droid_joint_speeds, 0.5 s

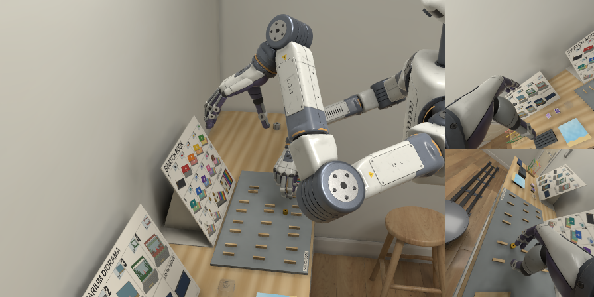R joints 17 60 -40 96 93 -54 -64, 437 -298 79, 0 0 -100, 28 96 0, 31, tips 15 24 125, 24 70 126, 6 70 125, -9 40 65, -21 39 59. L joints 81 45 -36 111 65 -115 45, 519 248 548, 0 0 -100, -100 0 0, 96, tips 15 12 123, 21 -106 124, 4 -106 125, -13 -107 122, -28 -104 102. Torso joints 832. Base. Camera 329 1364 1015, 18 -89 -42, -98 -19 -2

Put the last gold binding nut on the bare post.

[0.08, -0.16, -0.07, -0.06, -0.14, -0.02, 0.06, 0.67, 0.000, 0.000, 0.000, 0.000, 0.000, 0.000, 0.000, 0.000, 0.000, 0.000, 0.000, 0.000, 0.000, 0.000, 0.000, 0.00, 0.00, 0.00, 0.00, 0.00, 0.00, 0.00, 0.00, 0.000, 0.000, 0.000, 0.000, 0.000, 0.000, 0.000, 0.000, 0.000, 0.000, 0.000, 0.000, 0.000, 0.000, 0.000, 0.000, 0.000, 0.000, 0.000]
